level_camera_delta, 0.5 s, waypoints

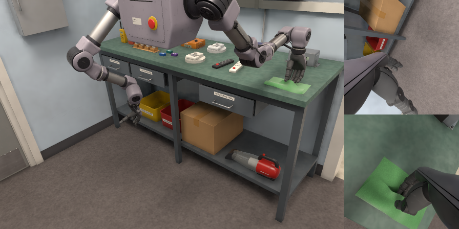R 536 579 1241, -45 77 -46, 53 64 55, 13, tips 15 33 124, 22 61 126, 5 60 125, -12 61 122, -31 61 109. L -308 791 1278, -68 73 -4, -51 -51 -69, 96, tips 15 12 123, 26 -105 124, 5 -106 125, -16 -106 122, -40 -102 103. Base. Camera 1486, -4 51 86, 100 8 0

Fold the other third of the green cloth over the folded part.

R523477522500521489518t500490500i501510500m500511500r499510500l498510500 L501500501500500500500 B500500500
